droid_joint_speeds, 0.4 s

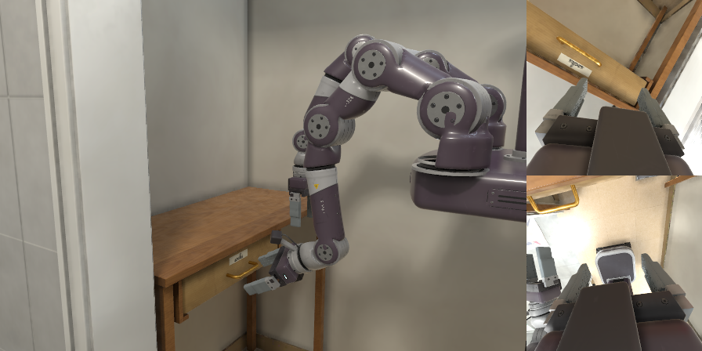R joints -18 56 6 92 0 26 19, 474 -52 861, -1 0 -100, 0 -100 0, 94. L joints -6 60 64 66 5 -71 -156, 491 166 763, 88 0 -48, -19 92 -34, 94. Torso joints 761. Base. Camera -60 1017 1203, 52 -83 -18, -85 -53 0

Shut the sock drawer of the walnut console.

done
